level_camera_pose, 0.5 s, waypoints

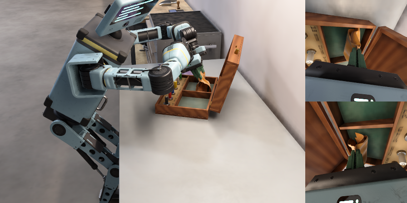R 212 691 1562, 49 86 16, -86 44 25, 2. L 235 691 1643, 33 86 -40, 86 -44 -25, 2. Base. Camera 794, -2 47 88, 100 4 0
R553673641549586516414544525002 L559673661533586460586456475002 B500500500

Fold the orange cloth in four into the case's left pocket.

R552673641547586517413543524000 L558673661532586460586456475001
